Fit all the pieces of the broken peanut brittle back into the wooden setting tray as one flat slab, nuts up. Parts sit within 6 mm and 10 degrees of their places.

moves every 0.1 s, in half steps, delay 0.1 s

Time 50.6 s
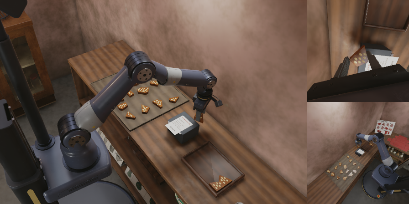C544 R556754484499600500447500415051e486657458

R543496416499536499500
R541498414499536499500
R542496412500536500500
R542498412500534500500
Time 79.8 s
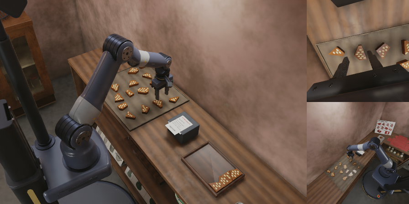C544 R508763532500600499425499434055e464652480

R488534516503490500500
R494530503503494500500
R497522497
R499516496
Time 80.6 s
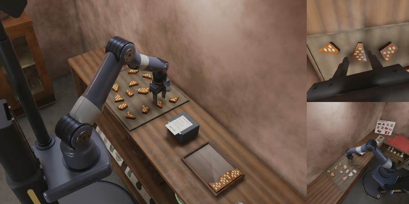C544 R506773535500600500429500429055e466658486

R500502497
hold
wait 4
R499500496
hold
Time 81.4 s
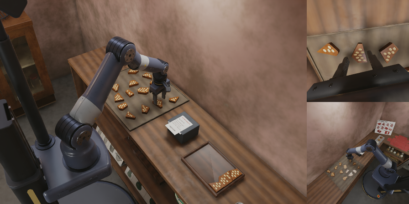C544 R506774535500600500429500429055e466659486

R500498497
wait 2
R499500499
R499502499
R499506501
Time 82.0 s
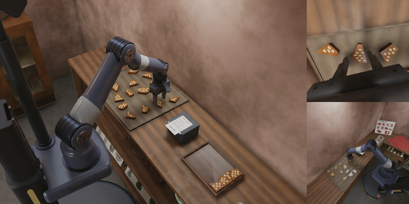C544 R506774535500600500429500429055e466659486

R499510501
R499510499
R499510499
R500508497
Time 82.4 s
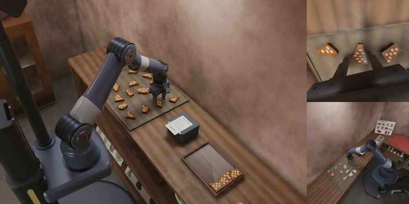C544 R506776535500600500429500429055e466660487

R500506497
hold
hold
R497498497500500500495
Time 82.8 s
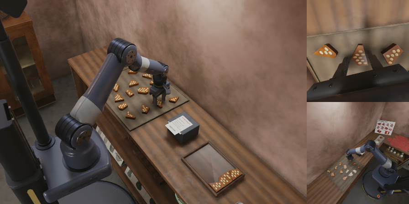C544 R506778535500600500429500429055e467661487

hold
R499498499500500500495
hold
R500498497500500500495
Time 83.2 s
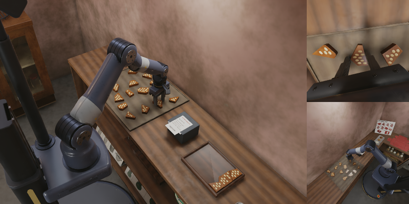C544 R506778535500600500429500429046e467661487

hold
R500498497500500500495
hold
hold
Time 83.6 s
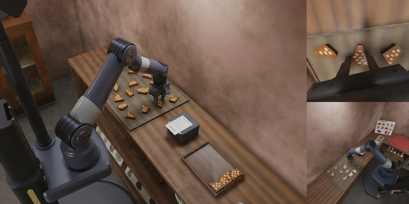C544 R506778535500600500429500429043e467661487

hold
R499494499
R499488499
R499480496
R499472496
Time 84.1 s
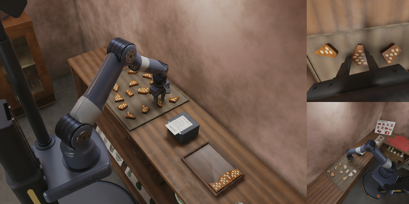C544 R506776535500600500429500429043e467660487

R500460494500502500500
R502452490500504500500
R508448479500508500500
R514446468500514500500
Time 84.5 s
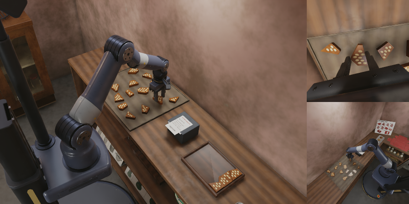C544 R506767534500600500428500431043e465656484

R524448452500518500500
R530456435500520500500
R538464423500522500500
R538474417500524500500
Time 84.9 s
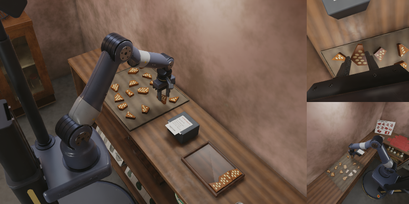C544 R512757522500600500419500442043e464649476

R537482413500526500500
R539488411500528500500
R540494410500530500500
R543498410499530499500
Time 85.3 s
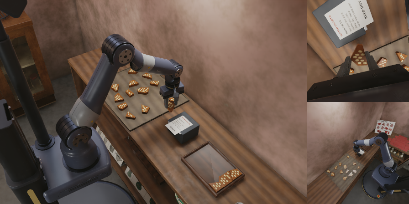C544 R521754503500600500408500460043e466644465

R543498413499528499500
R540498413500528500500
R542498412500530500500
R542498412499532499500
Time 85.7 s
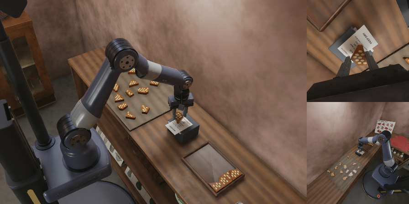C544 R531754484500600501402500482043e470643456

R539500414499532499500
R540498416500530500500
R542496412499530501500
R542496409499530501500
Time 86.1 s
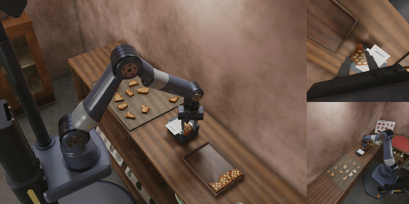C544 R540754465500600501400500506043e475643447

R543498407499530499500
R542498409499528499500
R540500410499528499500
R540504413500528500500
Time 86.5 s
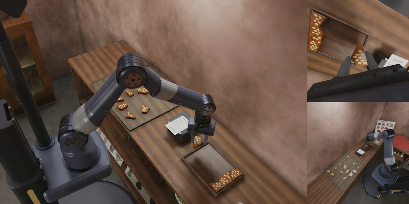C544 R550753444500600500404500528043e480646438

R540508416500526500500
R540512416499524499500
R537514427499522499500
R535518437500520500500
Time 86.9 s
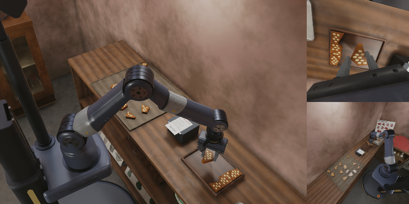C544 R559756426500600500411500546043e486652429

R528528448500516500500
R520534463499512499500
R513536475499510499500
R505534488500508500500
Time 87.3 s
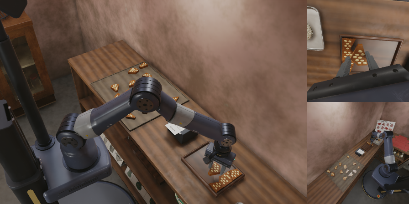C544 R565763416500600500417500556043e492659423

R500530494
R496522498
R494516500
R496512501
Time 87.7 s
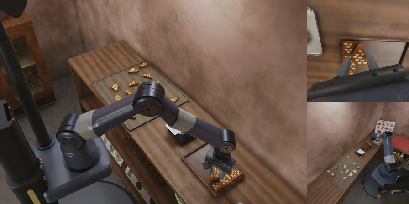C544 R565769414499600500419499558043e495663422

R499510501
R499508501
R499504501
R499502501
